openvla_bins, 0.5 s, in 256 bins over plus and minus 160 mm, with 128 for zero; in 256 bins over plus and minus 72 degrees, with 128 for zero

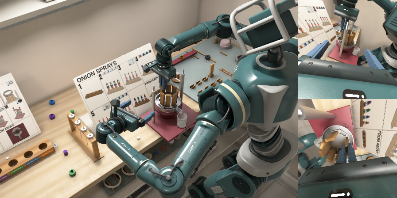R 64 -57 1396, 1 73 69, -66 -51 55, 7. L -35 39 1236, 58 -39 72, 81 37 -45, 109. Base. Camera 1057, -3 -74 -67

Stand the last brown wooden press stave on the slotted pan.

128 128 128 128 128 128 46 128 128 128 128 128 128 252 128 128 128
